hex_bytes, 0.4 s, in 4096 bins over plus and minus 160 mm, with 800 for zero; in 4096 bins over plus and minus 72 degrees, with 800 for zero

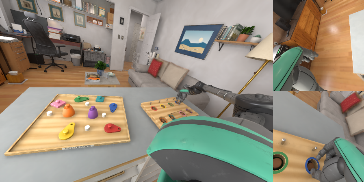R 446 360 637, 0 100 1, -12 -1 99, 12, tips 16 27 124, 16 67 125, 6 43 71, -10 40 62, -22 40 55. L -392 30 -84, 0 100 0, 81 0 -58, 96, tips 15 12 123, 21 -106 124, 4 -106 125, -13 -107 122, -28 -104 102. Base. Head -55 20. Camera 415, 10 47 87, 98 -21 0

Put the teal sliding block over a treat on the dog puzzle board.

ADA7DE6958017FF763DF38008008007F47FD7FC7FE80481F8027FF8288057F7811800800800800800800000800800800800800800800800800800800800800800800800800800800800
